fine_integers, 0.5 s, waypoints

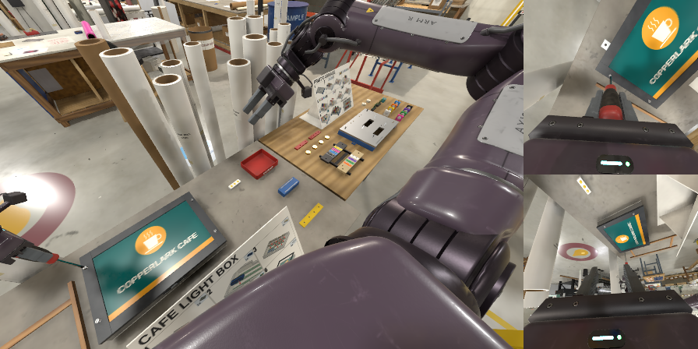R 511 -247 1310, 16 69 -71, -97 23 0, 47. L 534 381 1097, 0 0 -100, -78 -63 0, 29. Base. Head -32 50. Camera 122 -41 1580, 54 -34 -77, -53 -85 0
51107,-24684,130988,-15196,19233,6317,4657,53375,38126,109674,28353,-13507,32,2899,0,0,0,-5573,8791

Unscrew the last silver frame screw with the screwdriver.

51096,-24710,130984,-15187,19227,6333,4657,53311,38141,109036,28361,-13491,31,31,-22,1,1,-5573,8791
